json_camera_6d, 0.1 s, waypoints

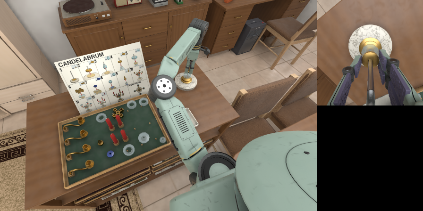R 178 -220 915, -2 55 83, -15 82 -55, 34. Base. Camera 763, 2 -55 -83
{"arm": {"position": [0.178, -0.220, 0.915], "rotation": [0.989, 0.134, -0.068, -0.149, 0.824, -0.547], "gripper": 0.034}, "base": [0.000, 0.000, 0.000]}

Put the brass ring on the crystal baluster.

{"arm": {"position": [0.178, -0.219, 0.915], "rotation": [0.989, 0.134, -0.068, -0.149, 0.824, -0.546], "gripper": 0.049}, "base": [-0.001, 0.000, 0.000]}
